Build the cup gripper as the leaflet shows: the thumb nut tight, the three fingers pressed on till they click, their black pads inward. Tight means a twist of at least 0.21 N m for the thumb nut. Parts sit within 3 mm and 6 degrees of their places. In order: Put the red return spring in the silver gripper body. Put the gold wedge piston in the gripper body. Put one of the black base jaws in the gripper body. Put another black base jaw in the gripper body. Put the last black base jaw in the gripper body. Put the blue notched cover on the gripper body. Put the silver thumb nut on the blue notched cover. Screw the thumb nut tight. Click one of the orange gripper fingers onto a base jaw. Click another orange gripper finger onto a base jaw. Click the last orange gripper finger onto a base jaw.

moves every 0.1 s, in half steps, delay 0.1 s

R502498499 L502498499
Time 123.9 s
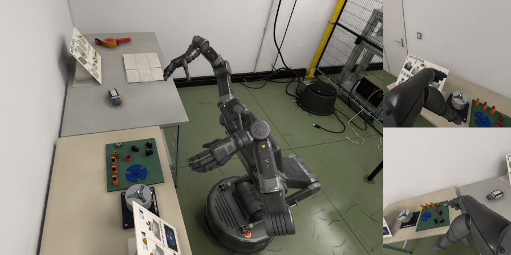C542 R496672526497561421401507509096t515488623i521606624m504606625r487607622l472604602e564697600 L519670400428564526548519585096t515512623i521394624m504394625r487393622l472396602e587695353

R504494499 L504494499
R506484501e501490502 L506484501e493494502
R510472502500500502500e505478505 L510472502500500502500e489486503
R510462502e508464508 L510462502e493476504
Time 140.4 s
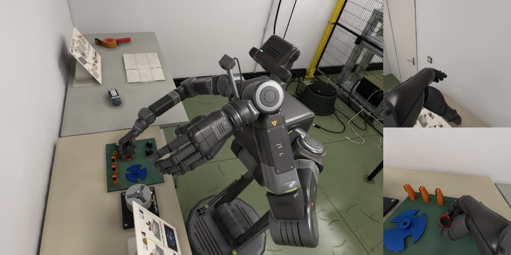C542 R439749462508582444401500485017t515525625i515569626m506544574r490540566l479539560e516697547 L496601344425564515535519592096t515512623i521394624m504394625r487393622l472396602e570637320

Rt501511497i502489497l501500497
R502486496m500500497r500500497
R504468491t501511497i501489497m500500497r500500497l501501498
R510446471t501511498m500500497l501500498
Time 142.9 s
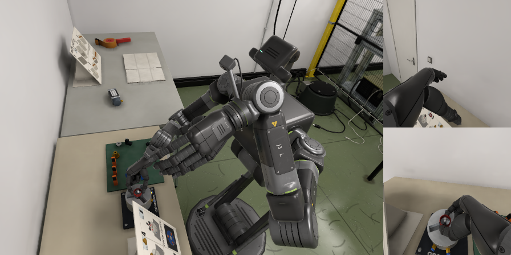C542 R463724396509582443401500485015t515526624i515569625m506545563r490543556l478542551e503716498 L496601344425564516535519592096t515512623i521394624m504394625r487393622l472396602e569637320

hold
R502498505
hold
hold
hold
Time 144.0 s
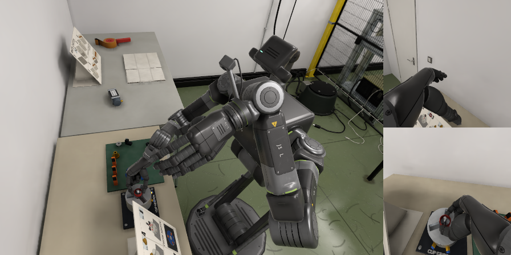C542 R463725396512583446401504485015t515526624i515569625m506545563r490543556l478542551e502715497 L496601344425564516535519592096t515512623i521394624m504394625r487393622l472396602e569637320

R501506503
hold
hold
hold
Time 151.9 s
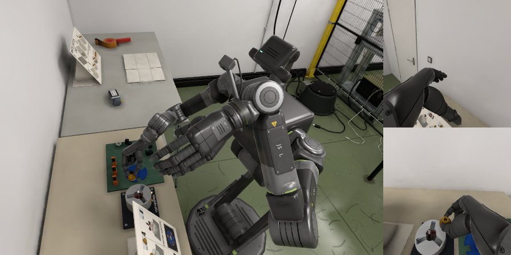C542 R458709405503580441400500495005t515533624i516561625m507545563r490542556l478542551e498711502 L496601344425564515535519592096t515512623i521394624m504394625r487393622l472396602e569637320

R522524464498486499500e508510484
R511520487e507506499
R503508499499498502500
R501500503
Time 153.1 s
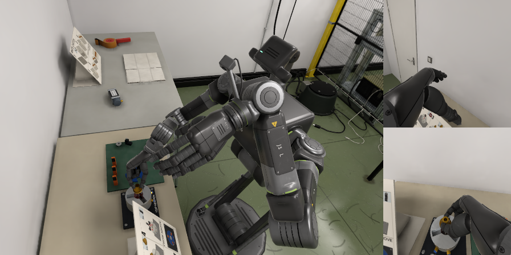C542 R464714396508581443401499485005t515533624i516561625m507545563r490542556l478542551e499713496 L496601344425564516535519592096t515512623i521394624m504394625r487393622l472396602e569637320

hold
hold
hold
hold
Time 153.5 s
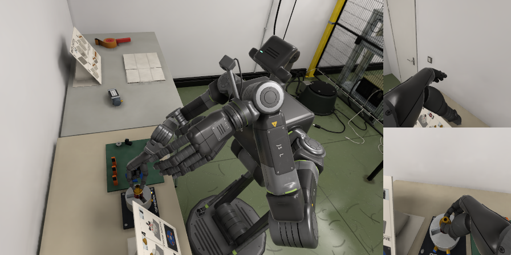C542 R464716396508582443401499485005t515533624i516561625m507545563r490542556l478542551e500713497 L496601344425564516535519592096t515512623i521394624m504394625r487393622l472396602e569637320

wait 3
R503518504
R503540504
R503552504
R501544503
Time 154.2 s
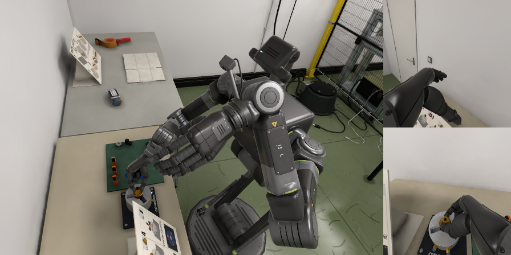C542 R464721396508582443401499485005t515534624i516562625m507545563r490542556l478542551e501714498 L496601344425564516535519592096t515512623i521394624m504394625r487393622l472396602e569637320

R501526503
hold
hold
R502498501
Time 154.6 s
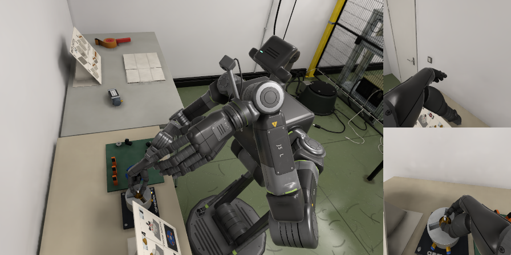C542 R464726396508582443401499485005t515534624i516562625m507545563r490542556l478542551e504716499 L496601344425564516535519592096t515512623i521394624m504394625r487393622l472396602e569637320

hold
Rt501505498i500494498
R501498503t501500500i500500501
Rt500499500i500501500
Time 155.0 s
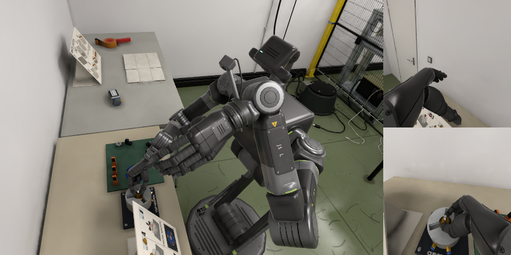C542 R464726396508582443401499485005t515533624i515562625m507545563r490542556l478542551e504717499 L496601344425564516535519592096t515512623i521394624m504394625r487393622l472396602e569637320

Rt500499500i501501500
R502496501t500496500i500503499m500500501r500500501l500500501
R502496501t500492500i500507500m500499505r500500503l500499503
R500488509500496500500i499506500m500497506r500499504l501497504
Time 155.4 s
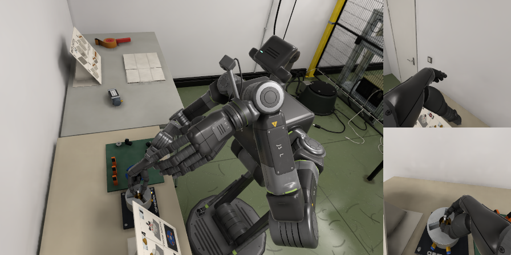C542 R464726396508582443401499485009t515531624i516564625m507545563r490542557l478542551e504716499 L496601344425564516535519592096t515512623i521394624m504394625r487393622l472396602e569637320

R495476524504492500500m500500506r500498507l500499504
R487468549510482503500m500500506r500499505l500499502
R477470575514472503500m500500502r500500504l500500502
R469480596518466504500m500500502r500500502e471440592
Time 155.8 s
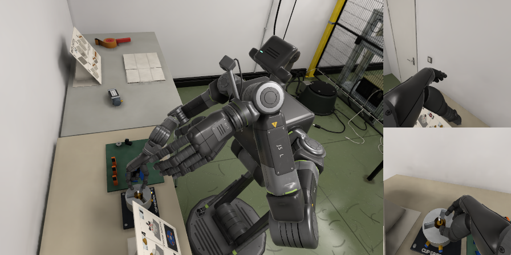C542 R462722402511584447403499478017t515525624i515570626m507544571r490540563l478540555e501714502 L496601344425564516535519592096t515512623i521394624m504394625r487393622l472396602e569637320

R464484607517464506500m500500502r500500502l501500502e478434600
R464492609519464507500
R464498609516466508500l500500502
R465502608516466508500m499500501l500500502
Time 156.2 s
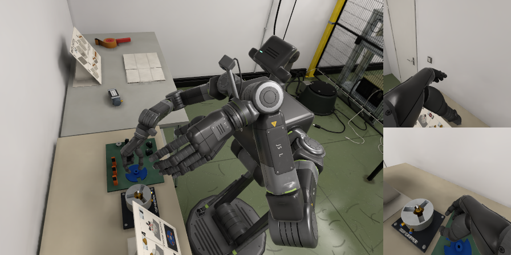C542 R455720423519591462411499455017t515525624i515570626m507544573r490540566l479539558e497702521 L496601344425564516535519592096t515512623i521394624m504394625r487393622l472396602e569637320

R465506608515466510500
R464508607514466511500m500500501
R464510607514466511500
R465514608514466511500
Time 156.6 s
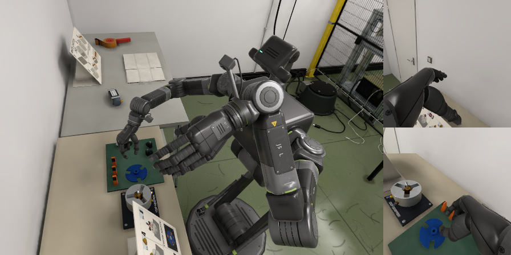C542 R448722444519595475423499436017t515525624i515570626m506543574r490540566l478539559e499692535 L496601344425564516535519592096t515512623i521394624m504394625r487393622l472396602e569637320

R466516606515466514500
R467520604514466516500
R467524604512466517500
R467528604512464517500
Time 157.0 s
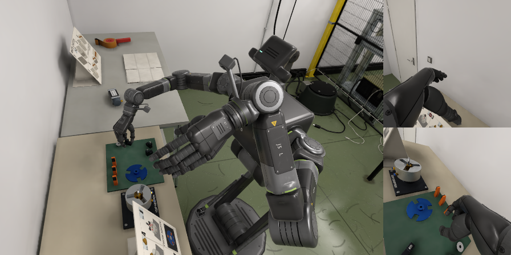C542 R441726465514598488439499420017t515525624i515570626m507543574r490540566l478539559e502685544 L496601344425564515535519592096t515512623i521394624m504394625r487393622l472396602e569637320

R469534600511462519500
R474538585511462519500
R483544563509466518500
R491536538507474512500
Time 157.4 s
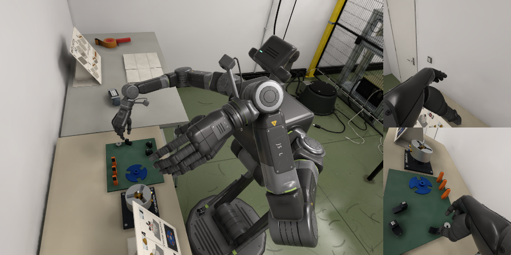C542 R434733484504600497461499408017t515525624i515570626m507543574r490540566l478539559e505682548 L496601345425564515535519592096t515512623i521394624m504394625r487393622l472396602e569637320

R497520516
hold
hold
hold
hold
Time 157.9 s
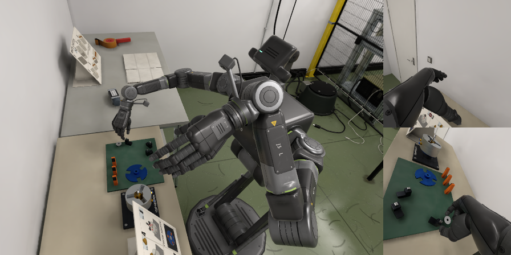C542 R433737487501600500468500405017t515525624i515570626m507543574r490540566l478539559e505684547 L496601344425564515535519592096t515512623i521394624m504394625r487393622l472396602e569637320

hold
R502496496
hold
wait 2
R503514499501498503500i500498500
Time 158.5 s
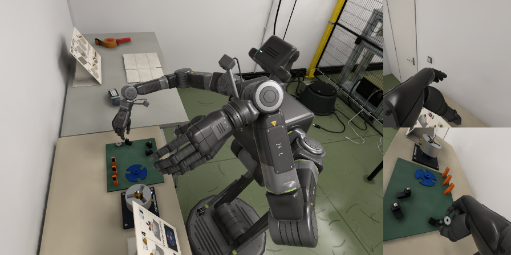C542 R433737487501600500468500405017t515525624i515570626m507543574r490540566l478539559e505684547 L496601344425564515535519592096t515512623i521394624m504394625r487393622l472396602e569637320

R504530500t500501500i500499500
R505540498i500499500
R503532499
R503520499
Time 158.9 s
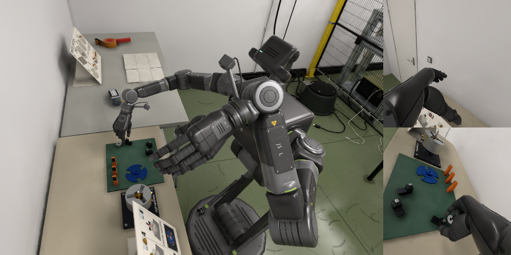C542 R433743487500600500469500405015t515525624i515569626m507543574r490540566l478539559e506686547 L496601344425564515535519592096t515512623i521394624m504394625r487393622l472396602e569637320

hold
hold
hold
Rt500502500i500496500
Rt499508500i500491500
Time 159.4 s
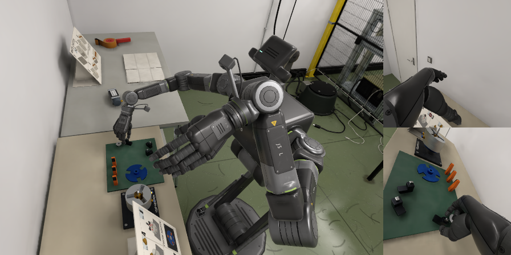C542 R433745487500600500469500405015t515526624i515569626m507543574r490540566l478539559e506687546 L496601344425564515535519592096t515512623i521394624m504394625r487393622l472396602e569637320

Rt500502500i500496500
Rt500506499i500493498m500500499r500500499l500500499
Rt500502500i500495500m499500500r500500501l501500500
Rt500503500
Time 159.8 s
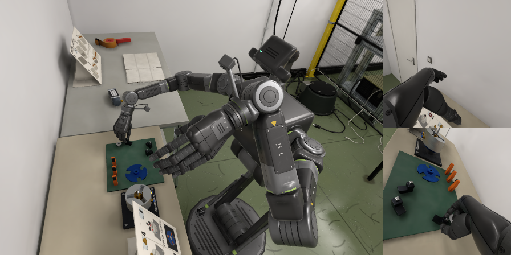C542 R433745487500600500469500405006t515531624i516561625m507544574r490540565l478539559e506687546 L496601344425564515535519592096t515512623i521394624m504394625r487393622l472396602e569637320

Rt500499500i500500499
Rt501504499i501496498m500500499r500500498l500500499
Rt501509497i502492496m501500497r500500497l500500497
Rt501511497i501492497
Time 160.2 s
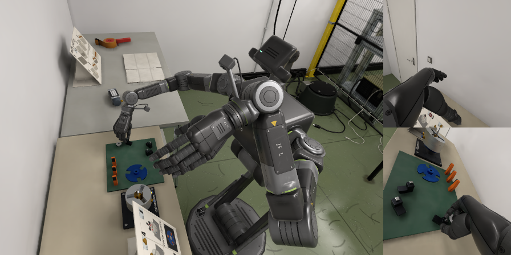C542 R433745487500600500469500405005t515531624i516559625m506544574r490540565l479539559e506687546 L496601344425564515535519592096t515512623i521394624m504394625r487393622l472396602e569637320

R502494496i501491497m500500497r500500497l501500497
R504478491500508500500m500500497r500500497
R510460480500520500500t501510497m500500497r500500497l500500498
R519446456499534502500m500500497r500500497l500500498
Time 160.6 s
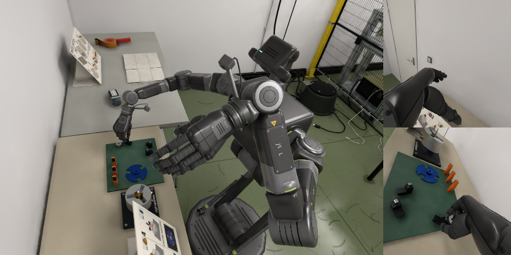C542 R434743486500600500466500406004t515532624i516559625m506544570r490540562l479540555e506687546 L495601344425564515535519592096t515512623i521394624m504394625r487393622l472396602e569637320

R531440428499546502500
R540442408499550502500m500500497r500501497l500501498
R542446400497550501500
R542452396497550501500
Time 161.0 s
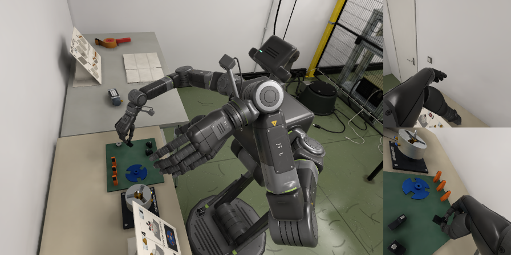C542 R439732473499600500441500420004t515533624i516559625m507544567r490541558l479540553e507682549 L496601344425564515535519592096t515512623i521394624m504394625r487393622l472396602e569637320

R542456396497550501500m500500497r499501498l500501499
R543458394499550502500
R543460394499548502500
R544462392499548502500m500501499r500502499l500501499
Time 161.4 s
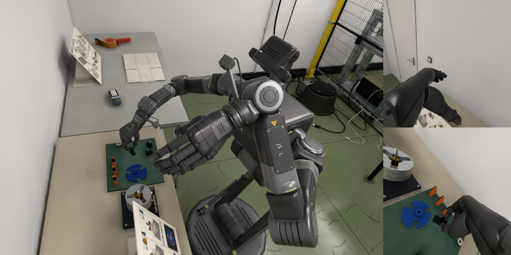C542 R447725453498600500418498443004t515533624i516559625m507544563r490542557l478541552e501690540 L496601344425564515535519592096t515512623i521394624m504394625r487393622l472396602e569637320

R544466392499548502500
R544470392499550502500
R544474392499550502500
R546478391501550503500
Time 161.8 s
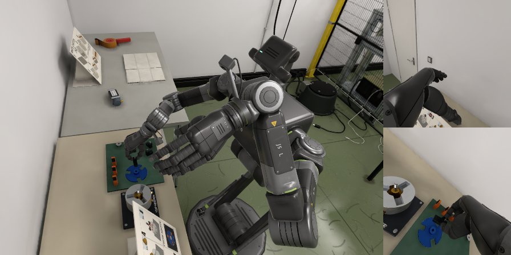C542 R455719432497600499404496473004t515533624i516559625m507545563r490543556l478542551e493701515 L496601344425564515535519592096t515512623i521394624m504394625r487393622l472396602e569637320

R546482391501550503500e481496342
R542490405501546503500e455436382
R533498423499542502500e435382419
R524506443502540501500e441368434
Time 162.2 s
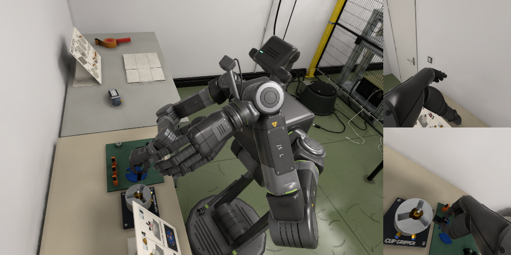C542 R464716411495600501400495504004t515533624i516559625m507545563r490543556l478542551e488700486 L496601344425564515535519592096t515512623i521394624m504394625r487393622l472396602e569637320

R515516465500536500500e470410443
R510522480500528500500e492456458
R505518494e499488479
Re499496493
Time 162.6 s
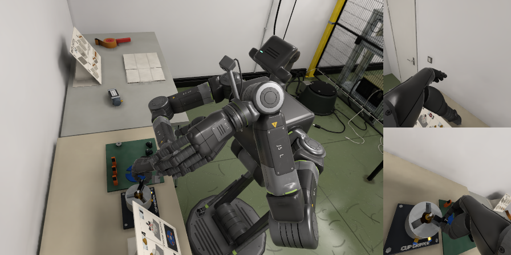C542 R466720404494600503404494526004t515533624i516559625m507545563r490543556l478542551e481681475 L496601344425564516535519592096t515512623i521394624m504394625r487393622l472396602e570637320

R501498503
hold
hold
hold
R501498503500502500500
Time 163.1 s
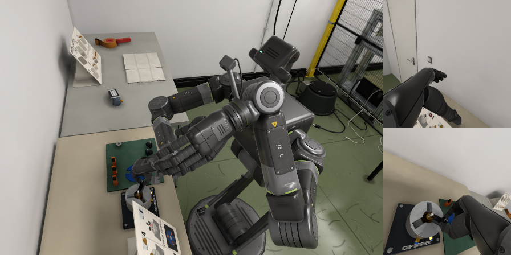C542 R466720404494600502404494526004t515533624i516559625m507545563r490543556l478542551e481681474 L496601344425564516535519592096t515512623i521394624m504394625r487393622l472396602e569637320

R500500504
hold
hold
hold
R501498503498498499500
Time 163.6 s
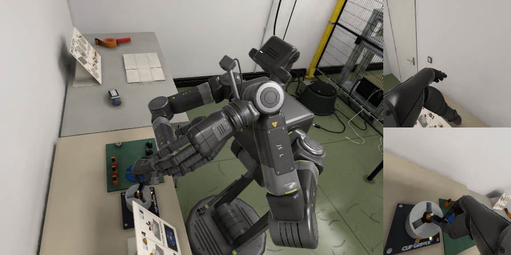C542 R466721404495600503404494527004t515533624i516559625m507545563r490543556l478542551e481681474 L496601344425564516535519592096t515512623i521394624m504394625r487393622l472396602e569637320

R500498504494492499500e493488519
R498498504489488499500e488478530
R498500504491490500500
R500506504
